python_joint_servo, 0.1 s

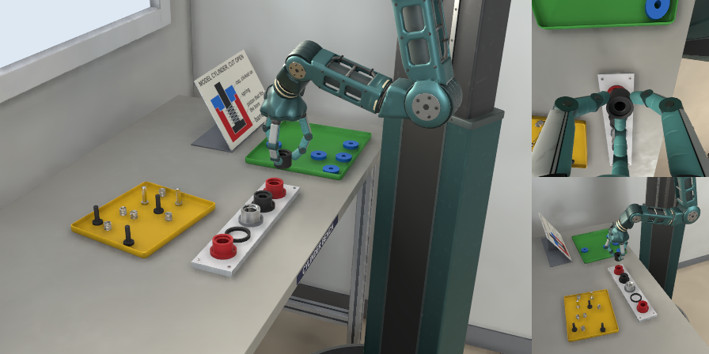R joints 66 -24 129 -18 -69 -153, 138 -212 922, -1 0 -100, 3 100 0, 34, tips 0 -26 152, 22 12 152, -22 13 152. Torso joints 811. Base. Camera 1043 892 1576, -55 -71 -45, -79 61 1
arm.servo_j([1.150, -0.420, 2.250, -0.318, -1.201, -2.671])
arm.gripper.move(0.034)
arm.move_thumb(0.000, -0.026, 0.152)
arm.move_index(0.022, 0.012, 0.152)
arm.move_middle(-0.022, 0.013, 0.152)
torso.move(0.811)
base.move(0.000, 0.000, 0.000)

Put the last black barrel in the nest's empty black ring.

arm.servo_j([0.808, -0.407, 2.233, -0.484, -1.314, -2.373])
arm.gripper.move(0.019)
arm.move_thumb(0.000, -0.014, 0.148)
arm.move_index(0.006, 0.003, 0.144)
arm.move_middle(-0.008, 0.004, 0.145)
